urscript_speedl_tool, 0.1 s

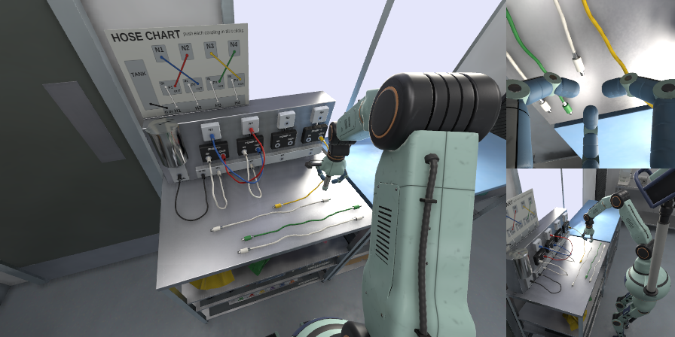R 303 595 512, 9 100 4, 50 -8 86, 28, tips 0 -22 132, 19 11 132, -19 11 132. Base. Head -15 45. Camera 696, 0 71 71, 100 0 0

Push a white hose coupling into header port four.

speedl(in_tool([-0.020, -0.071, 0.111, -0.02, -0.07, 0.71]), a=5)
rq_move(204)
set_thumb([0.000, 0.000, 0.000])
set_index([0.000, 0.000, 0.000])
set_middle([0.000, 0.000, 0.000])
set_base([0.000, 0.000, 0.00])
set_head([0.00, 0.00])
